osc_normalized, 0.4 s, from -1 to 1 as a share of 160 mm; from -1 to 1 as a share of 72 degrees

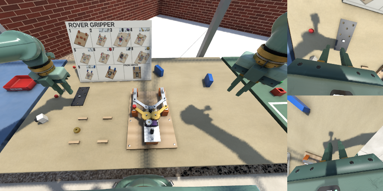R 423 -340 151, 0 0 -100, -76 -65 0, 19. L 503 353 70, 0 -1 -100, 1 -100 1, 33. Base. Camera 182 -2 432, 62 -1 -78, -2 -100 0

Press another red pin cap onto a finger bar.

[0.000, 0.000, 0.000, 0.000, 0.000, 0.000, 0.66, 0.132, 0.493, -0.114, 0.000, 0.000, 0.000, 0.39, 0.000, 0.000, 0.000]
